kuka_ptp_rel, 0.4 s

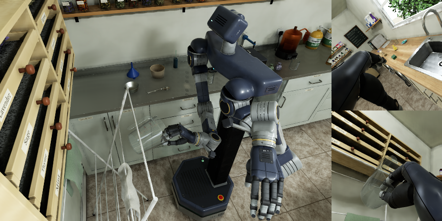R joints -86 44 17 55 -125 -78 99, 413 254 328, 98 -1 -22, 21 -21 95, 0, tips 16 39 124, 21 54 126, 5 49 123, -12 49 122, -27 60 109. L joints 101 79 -30 108 42 -104 29, 270 621 476, 20 37 -90, -43 -80 -43, 96, tips 15 12 123, 21 -106 124, 4 -106 125, -13 -107 122, -28 -104 102. Torso joints 691. Camera 562 807 1024, -20 -71 -67, -96 27 0

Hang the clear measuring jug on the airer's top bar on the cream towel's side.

R: PTP_REL {A1 2.21, A2 1.67, A3 1.58, A4 -2.05, A5 3.84, A6 2.36, A7 -0.02}
R: SET_middle({middle_x 0.1, middle_y 2.0, middle_z 0.9})
R: SET_little({little_x -0.1, little_y -1.3, little_z -0.6})
